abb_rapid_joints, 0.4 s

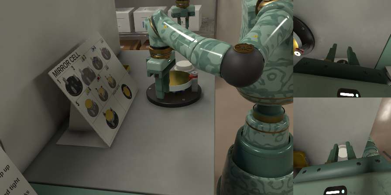R joints 88 74 -82 122 -127 111 86, 383 -336 158, 0 1 -100, -96 -27 0, 24. L joints 70 70 -62 121 126 -121 -104, 389 328 156, 0 0 -100, 26 97 0, 34. Torso joints 371. Base. Camera 247 1145 587, 21 -86 -48, -98 -19 -8
T_ROB_R: MoveAbsJ [87.8,73.5,-82.1,121.9,-127.4,111.4,86.3], vmax, fine, tool0;
T_ROB_R: g_MoveTo 24.5;
T_ROB_L: MoveAbsJ [70.3,69.6,-62.1,121.5,126.2,-121.2,-103.8], vmax, fine, tool0;
T_ROB_L: g_MoveTo 33.5;
Set_torso [371.1];
Set_base [0.0,0.0,0.0];

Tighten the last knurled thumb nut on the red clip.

Stop;
